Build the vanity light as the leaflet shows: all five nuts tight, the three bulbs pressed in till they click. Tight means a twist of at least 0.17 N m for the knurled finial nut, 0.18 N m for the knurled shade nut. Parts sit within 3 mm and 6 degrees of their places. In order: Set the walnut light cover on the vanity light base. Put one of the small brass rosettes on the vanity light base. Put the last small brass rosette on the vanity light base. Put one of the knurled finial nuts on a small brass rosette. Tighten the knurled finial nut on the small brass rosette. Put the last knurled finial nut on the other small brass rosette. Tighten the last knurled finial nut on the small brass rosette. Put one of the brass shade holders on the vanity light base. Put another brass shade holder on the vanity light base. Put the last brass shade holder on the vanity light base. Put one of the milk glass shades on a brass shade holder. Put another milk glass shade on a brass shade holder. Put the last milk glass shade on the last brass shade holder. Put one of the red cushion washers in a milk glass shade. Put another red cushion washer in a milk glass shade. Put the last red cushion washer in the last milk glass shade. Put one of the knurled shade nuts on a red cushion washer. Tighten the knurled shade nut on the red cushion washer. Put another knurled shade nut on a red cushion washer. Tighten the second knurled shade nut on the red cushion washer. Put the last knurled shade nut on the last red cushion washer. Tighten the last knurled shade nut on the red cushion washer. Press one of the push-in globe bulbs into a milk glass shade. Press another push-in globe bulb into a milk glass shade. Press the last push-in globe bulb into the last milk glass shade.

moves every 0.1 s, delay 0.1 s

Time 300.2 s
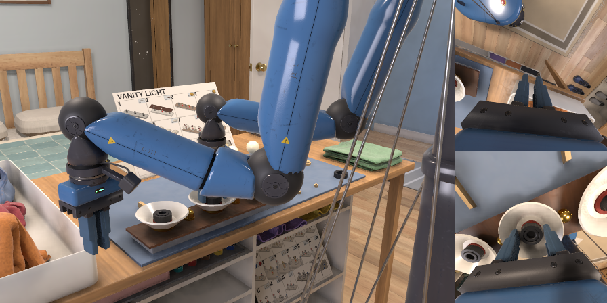C518 R489615504500600500583500556050e569563501 L441601419500600500438500421014e517566416

R500506499500447501460
R500506499500467501460
R501506500500489500460
hold
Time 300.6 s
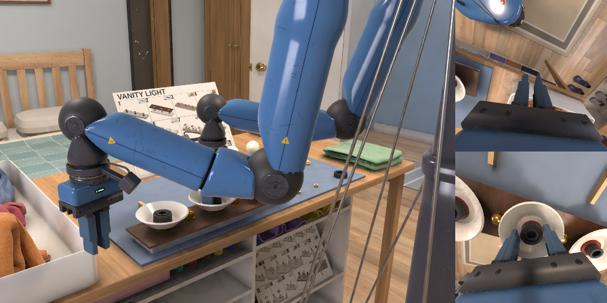C518 R489615504500600500535500594050e569563501 L441601419500600500438500421014e517566416

hold
R500506500500500500490
R500506500500500500490
R500506500500500500490
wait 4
R500506500500525500500
R500506500500549500500
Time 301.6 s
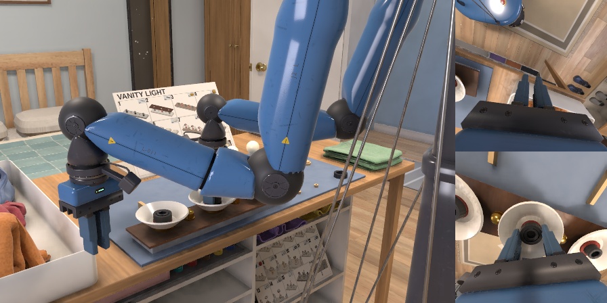C518 R489615504500600500535500594043e569563501 L441601419500600500438500421014e517566416

R500506500500556500500
R500506500500557500500
R500506500500557500500
R500506500500557500500
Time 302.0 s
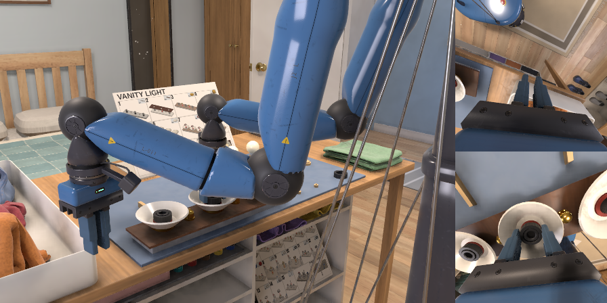C518 R489615504500600500592500539043e569563501 L441601419500600500438500421014e517566416

R500506500500558500500
R500506500500558500500
R500506500500557500500
R500506500500557500500
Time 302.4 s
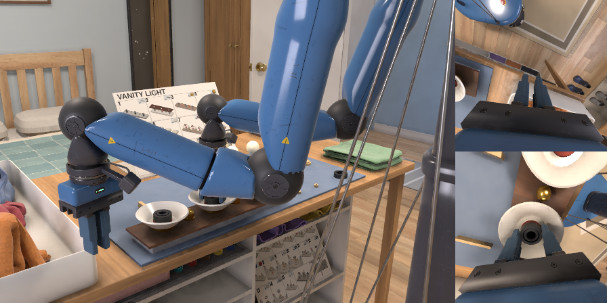C518 R489615504500600500588500453043e569563501 L441601419500600500438500421014e517566416

R500506500500557500500
R500506500500558500500
R500506500500558500500
R499506500500557500500
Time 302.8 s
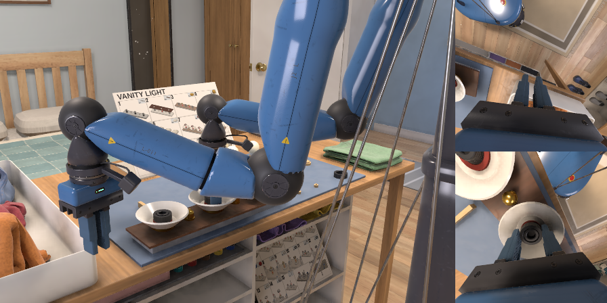C518 R489616504500600500520500402043e569563501 L441601419500600500438500421014e517566416

R499506500500557500500
R500506500500557500500
R500506500500557500500
R500506500500557500500
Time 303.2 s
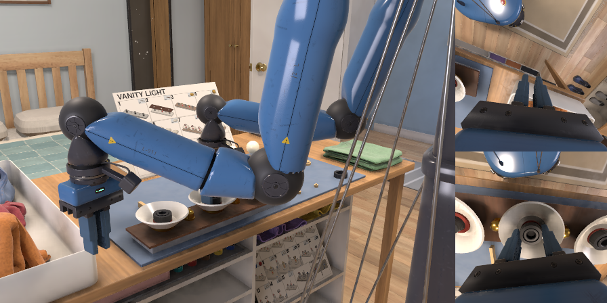C518 R489616504500600500437500423043e569563501 L441601419500600500438500421014e517566416

R500506500500558500500
R500506500500557500500
R500506500500557500500
R500506500500557500500
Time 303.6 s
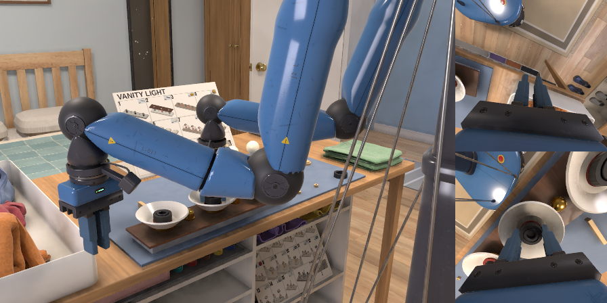C518 R489616504500600500400500500043e569563501 L441601419500600500438500421014e517566416

R500506500500557500500
R500506500500557500500
R500506500500551500500
R500506500500543500500
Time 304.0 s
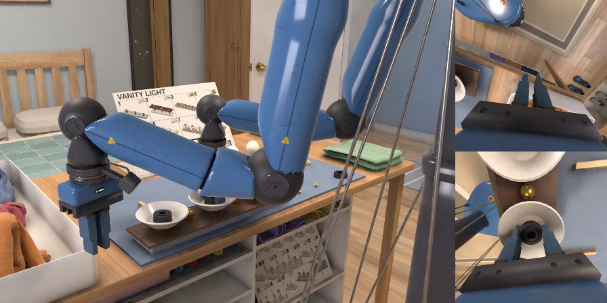C518 R489616504500600500436500577043e569563501 L441601419500600500438500421014e517566416

R500506500500531500500
R500506500500519500514
R500506500500509500507
hold
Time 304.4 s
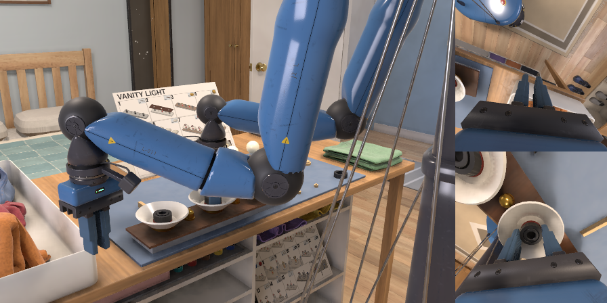C518 R489616504500600500481500598043e569563501 L441601419500600500438500421014e517566416

hold
hold
hold
R500505500
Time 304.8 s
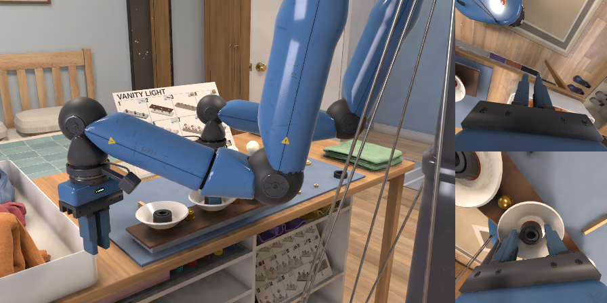C518 R489616504500600500483500599050e569563501 L441601419500600500438500421014e517566416

hold
hold
hold
R500506500500476500500
R500506500500451500500
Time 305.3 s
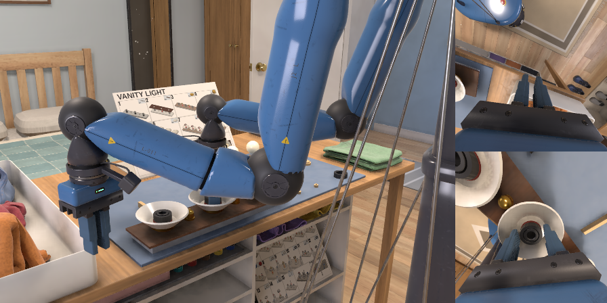C518 R489616504500600500477500597050e569563501 L441601419500600500438500421014e517566416

R500506500500443500500
R500506500500443500500
R500505500500443500500
R501505500500443500500
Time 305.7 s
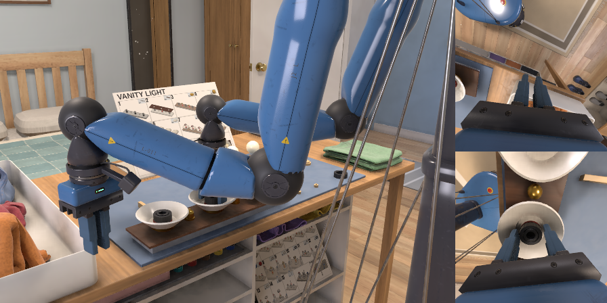C518 R489616504500600500411500546050e568563501 L441601419500600500438500421014e517566416

R501506500500443500500
R500506500500443500500
R500506500500442500500
R500506500500442500500
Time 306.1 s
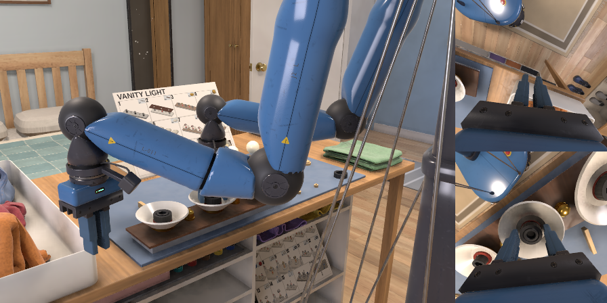C518 R489616504500600500404500471050e569563501 L441601419500600500438500421014e517566416

R500506500500443500500
R500506500500443500500
R500505500500443500500
R500505500500443500500
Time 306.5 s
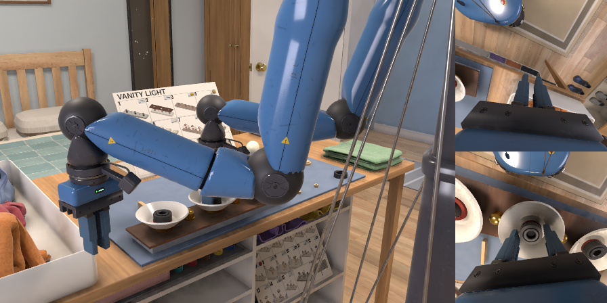C518 R489616504500600500473500404050e569563501 L441601419500600500438500421014e517566416

R500506500500443500500
R500506500500443500500
R501506500500443500500
R500506500500443500500
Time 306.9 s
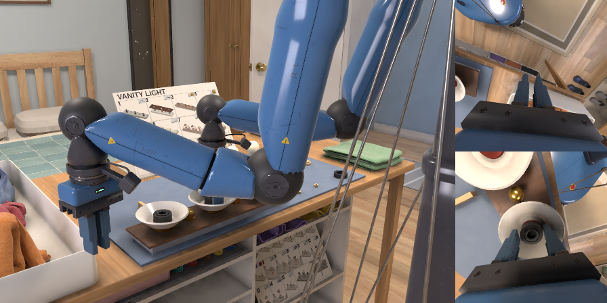C518 R489616504500600500557500418050e569563501 L441601419500600500438500421014e517566416

R500506500500443500500
R500505500500443500500
R500505500500442500500
R500506500500442500500
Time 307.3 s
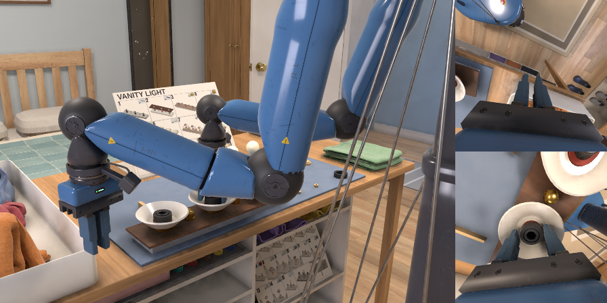C518 R489616504500600500600500493050e569563501 L441601419500600500438500421014e517566416

R500506500500443500500
R500506500500443501500
R500506499500443501500
R501505500500447500460
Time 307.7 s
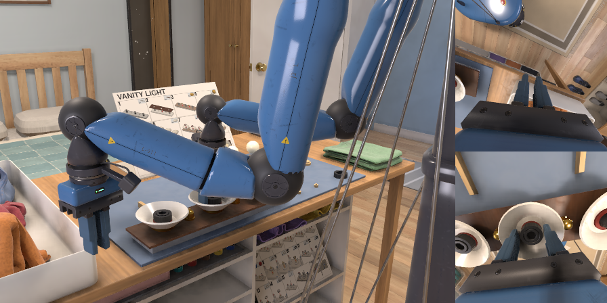C518 R489616504500600500569500573050e569563501 L441601419500600500438500421014e517566416

R501505500500467500460
R500506500500489500460
hold
hold
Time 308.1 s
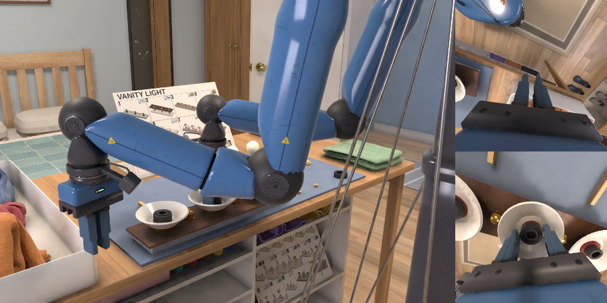C518 R489616504500600500534500594044e569563501 L441601419500600500438500421014e517566416

R500506500500500500490
R500506500500500500490
R500506500500500500490
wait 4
R500506500500525500500
R500506500500550500500
R500506500500557500500
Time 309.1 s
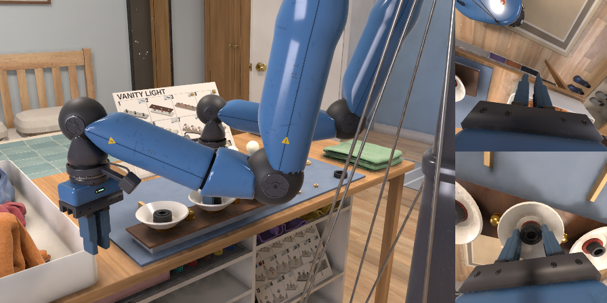C518 R489616504500600500540500592043e569563501 L441601419500600500438500421014e517566416

R500506500500557500500
R500506500500557500500
R500506500500557500500
R500506500500557500500
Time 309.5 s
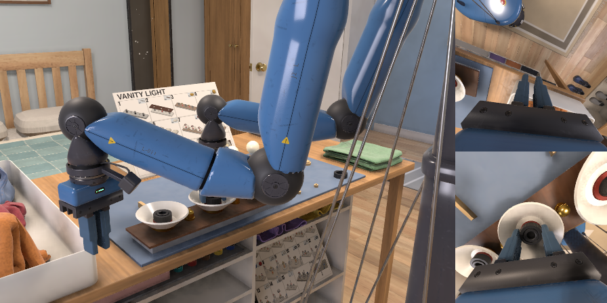C518 R489616504500600500598500518043e569563501 L441601419500600500438500421014e517566416

R500506500500557500500
R500506500500558500500
R500506500500558500500
R499506500500557500500
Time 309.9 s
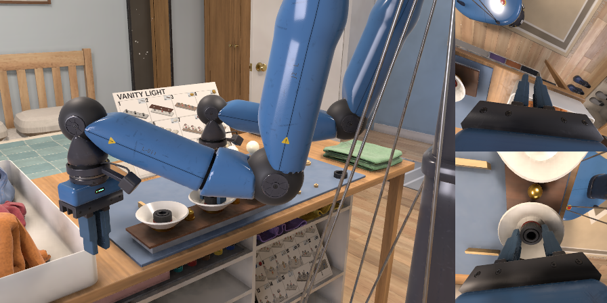C518 R489616504500600500583500444043e569563501 L441601419500600500438500421014e517566416

R499506500500557500500
R499506500500557500500
R499506500500557500500
R499506500500557500500
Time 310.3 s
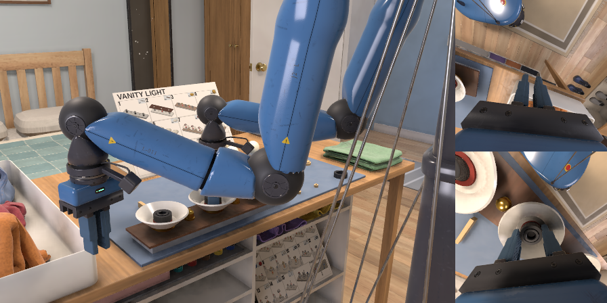C518 R489616504500600500498500400043e569563501 L441601419500600500438500421014e517566416

R499506500500558500500
R499506500500558500500
R500506500500557500500
R500506500500557500500
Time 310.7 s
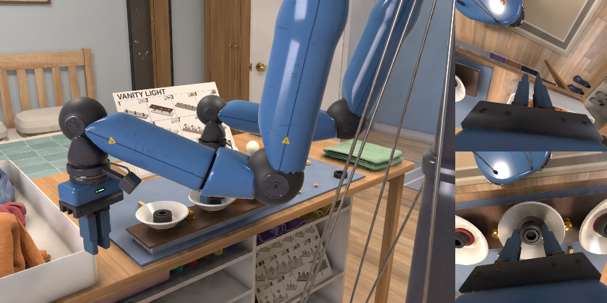C518 R489616504500600500428500430043e569563501 L441601419500600500438500421014e517566416

R500506500500557500500
R500506500500557500500
R500506500500557500500
R500506500500558500500
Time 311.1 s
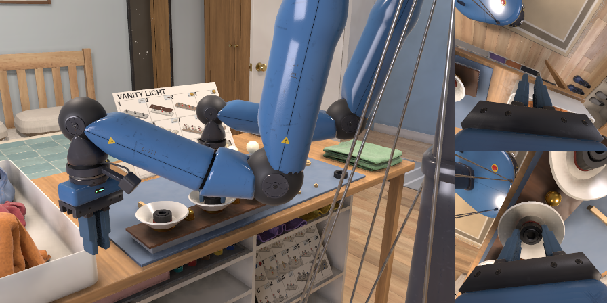C518 R489616504500600500402500522043e569563501 L441601419500600500438500421014e517566416

R500506500500557500500
R500506500500551500500
R500506500500543500500
R500506500500531500500
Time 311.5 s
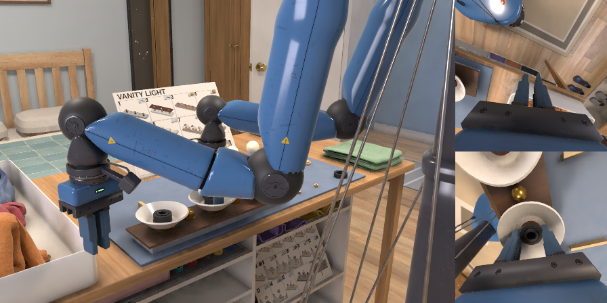C518 R489616504500600500452500588043e569563501 L441601419500600500438500421014e517566416

R500506500500519500514
R500506500500509500507
hold
hold
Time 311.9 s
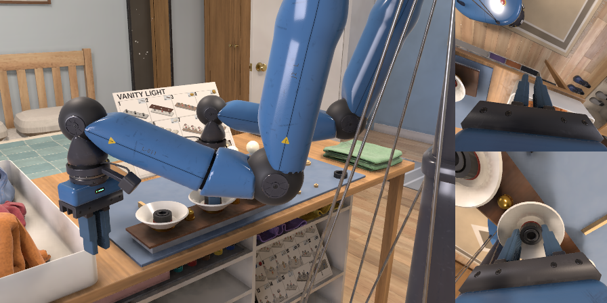C518 R489616504500600500483500599043e569563501 L441601419500600500438500421014e517566416

hold
hold
hold
hold
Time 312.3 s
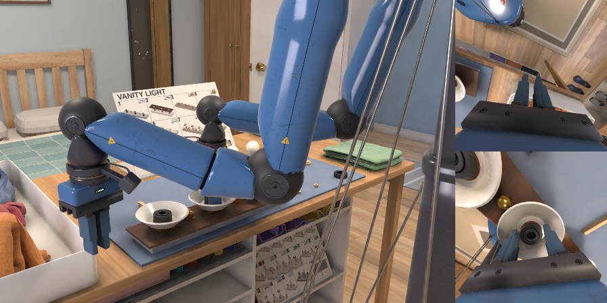C518 R489616504500600500483500599050e569563501 L441601419500600500438500421014e517566416

R500505500500476500500
R500505500500452500500
R500506500500444500500
R500506500500444500500
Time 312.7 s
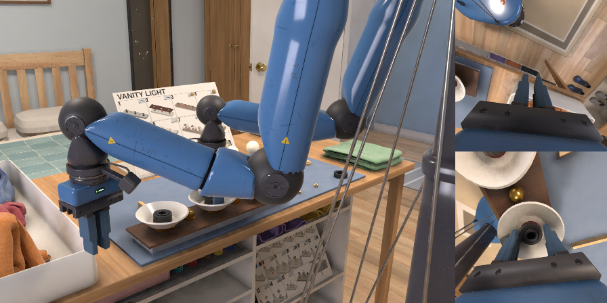C518 R489616504500600500440500580050e569563501 L441601419500600500438500421014e517566416

R500506500500444500500
R500506500500443500500
R501506500500443500500
R501505500500444500500
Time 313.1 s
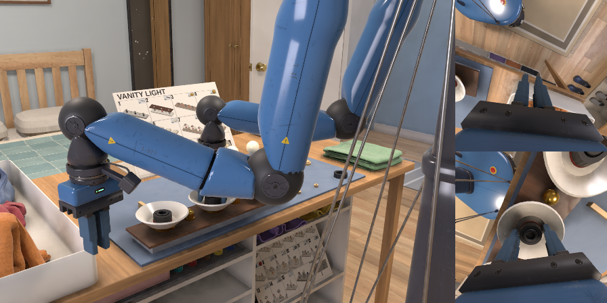C518 R489616504500600500400500505050e569563501 L441601419500600500438500421014e517566416

R500505500500444500500
R500506500500444500500
R500506500500443500500
R500506500500447500460
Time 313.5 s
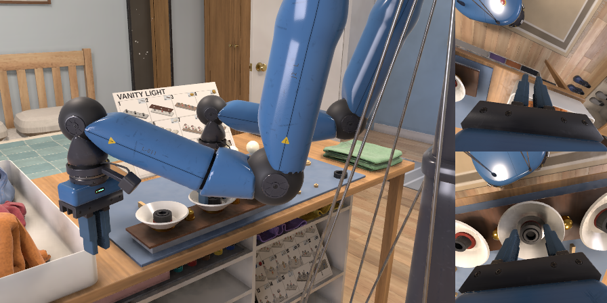C518 R489616504500600500432500427050e569563501 L441601419500600500438500421014e517566416

R500506500500468500460
R500506500500490500460
hold
R500505500500500500460
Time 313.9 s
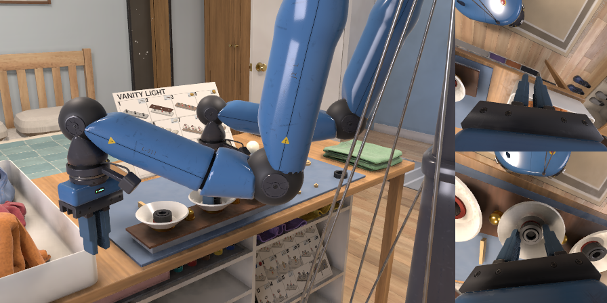C518 R489616504500600500465500406046e569563501 L441601419500600500438500421014e517566416

R500505500500500500490
R500505500500500500490
R500505500500500500490
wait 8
R500504500500524500500
R500504500500549500500
R500504500500556500500
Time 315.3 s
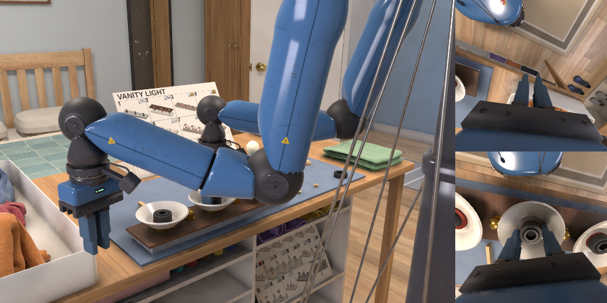C518 R489616504500600500442500418043e569563501 L441602419500600500438500421014e517566416

R500504500500556500500
R500504499500557500500
R500504499500557500500
R499504499500556500500
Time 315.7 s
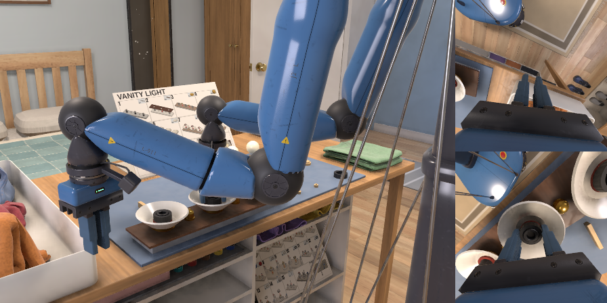C518 R489616504500600500400500492043e569563501 L441601419500600500438500421014e517566416

R499504499500555500500
R499504499500551500500
R499504500500544500500
R500505500500531500500
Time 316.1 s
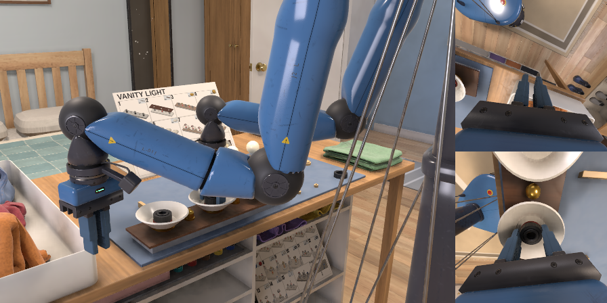C518 R489616504500600500424500566042e568563501 L441601419500600500438500421014e517566416

R500505500500520500500
R500505501500511500500
hold
hold
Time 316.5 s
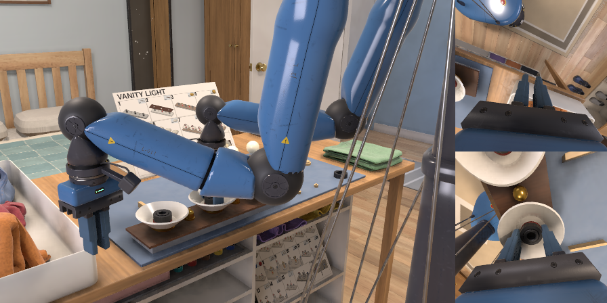C518 R489616504500600500443500582043e568563501 L441601419500600500438500421014e517566416

R500505500500501500514
R500505500500501500508
hold
hold
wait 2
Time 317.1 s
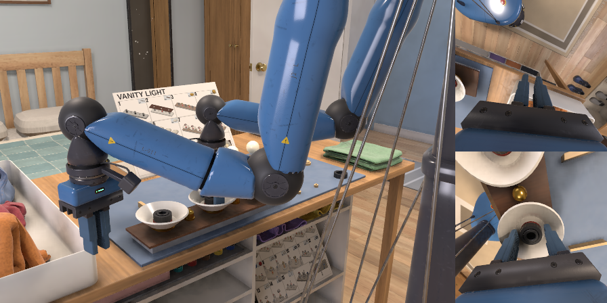C518 R489616504500600500443500582057e568563501 L441601419500600500438500421014e517566416

hold
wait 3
R501507500
hold
hold
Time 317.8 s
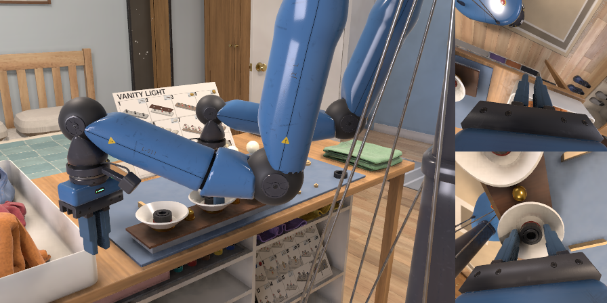C518 R489616504500600500443500582051e568563501 L441601419500600500438500421014e517566416

hold
R500498500
R501489501500499500507
R504478503500495500500
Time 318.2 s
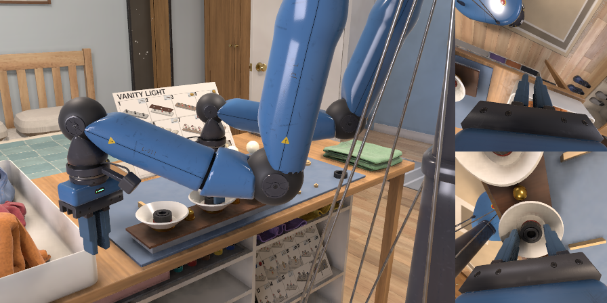C518 R489614504500600500443500582051e568563501 L441601419500600500438500421014e517566416

R509471506500490500500
R519479514500486500500
R531494523500484500500
R540505530500482500500
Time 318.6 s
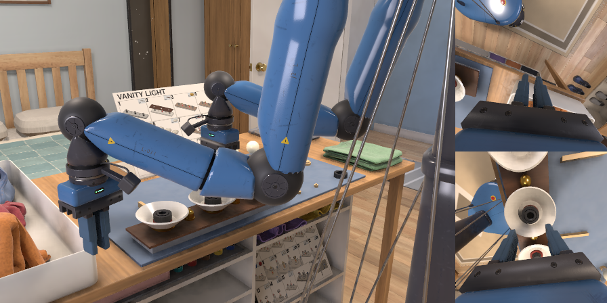C518 R495602509500600500430500571058e571564502 L441602419500600500438501421014e517566416

R545512534500480499500
R548515536500479499500
R550516537501478500500
R550516537501478500500
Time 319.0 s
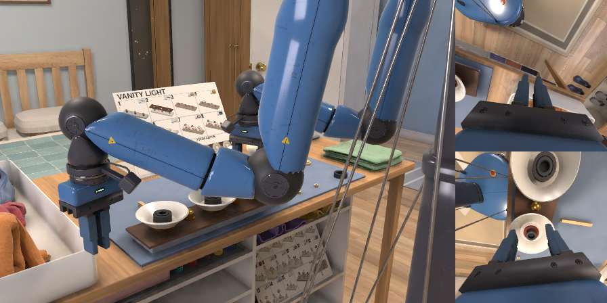C518 R515604524500600499412500547058e587567502 L441601419500600500438500421014e517566416

R550515538501478499500
R549515538501478499500
R550516538501478499500
R550516538501478499500
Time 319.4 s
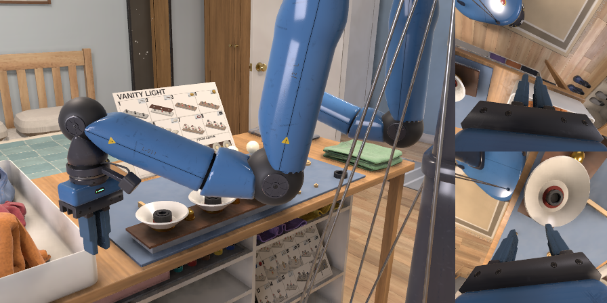C518 R537608541500600499401500514058e601567497 L441601419500600500438500421014e517566416

R550515538501478500500
R550515538501478500500
R550516537501478499500
R550516538501478498500
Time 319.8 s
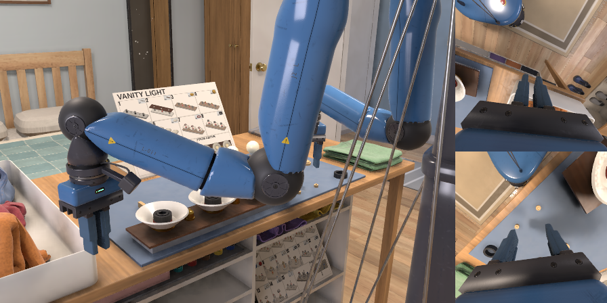C518 R559612557499600499402499480058e602566491 L441601419500600500438500421014e517566416

R549515538501478499500
R548515537501479499500
R546515535501480499500
R537513528501484499500
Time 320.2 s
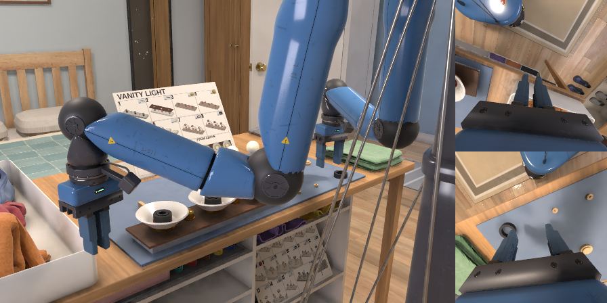C518 R581616573499600500414499450058e597567494 L441601419500600500438500421014e517566416

R528512521500488498500
R517514513500492498500
R508515506501496499500
R503512502
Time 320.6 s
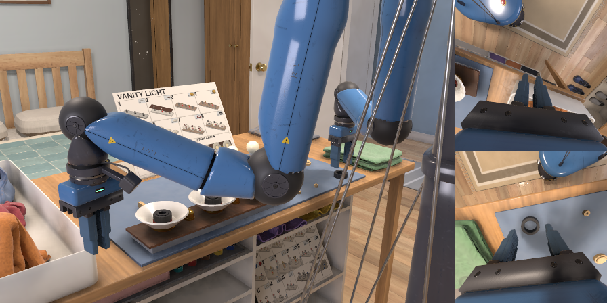C518 R591620581500600500423500436058e595567502 L441601419500600500438500421014e517566416

hold
hold
hold
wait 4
R499515500
